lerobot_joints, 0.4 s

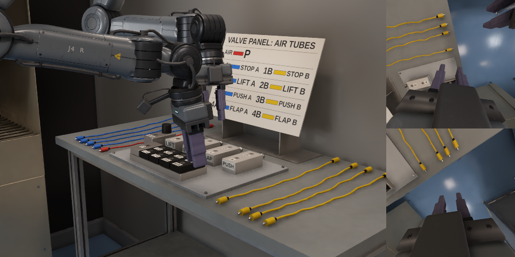R joints -26 19 -32 116 3 -76 6, 239 -115 159, 14 7 -99, 48 -88 0, 28. L joints -26 3 -20 119 -32 -84 -14, 254 56 210, 9 -20 -98, -91 -41 0, 28. Torso joints 744. Base. Camera 391 -1059 472, -16 95 -25, 99 16 -1
{"right_j1.pos": -25.6, "right_j2.pos": 18.7, "right_j3.pos": -32.2, "right_j4.pos": 115.8, "right_j5.pos": 2.7, "right_j6.pos": -75.9, "right_j7.pos": 5.8, "right_grip.pos": 30, "left_j1.pos": -25.8, "left_j2.pos": 3.2, "left_j3.pos": -20.1, "left_j4.pos": 118.9, "left_j5.pos": -32.4, "left_j6.pos": -83.7, "left_j7.pos": -14.5, "left_grip.pos": 30, "t1.pos": 743.6, "forward.pos": 0.0, "left.pos": 0.0, "turn_left.pos": 0.0}

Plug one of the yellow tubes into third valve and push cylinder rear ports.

{"right_j1.pos": -25.6, "right_j2.pos": 18.6, "right_j3.pos": -32.1, "right_j4.pos": 115.8, "right_j5.pos": 2.6, "right_j6.pos": -75.9, "right_j7.pos": 5.7, "right_grip.pos": 30, "left_j1.pos": -25.8, "left_j2.pos": 3.1, "left_j3.pos": -20.0, "left_j4.pos": 118.9, "left_j5.pos": -32.5, "left_j6.pos": -83.8, "left_j7.pos": -14.6, "left_grip.pos": 30, "t1.pos": 743.6, "forward.pos": 112.5, "left.pos": -28.0, "turn_left.pos": -1.0}
